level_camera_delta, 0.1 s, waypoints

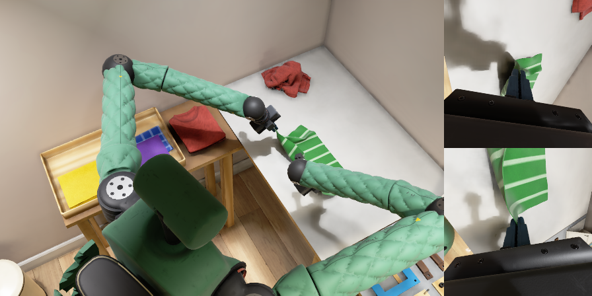R 304 1519 881, 43 87 22, 77 -49 41, 2. L 156 1517 1159, 43 87 23, 77 -49 41, 2. Base. Camera 1620, -3 82 57, 100 4 0

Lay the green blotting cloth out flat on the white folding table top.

R470540490503500494498 L470540490503500494499 B500500500
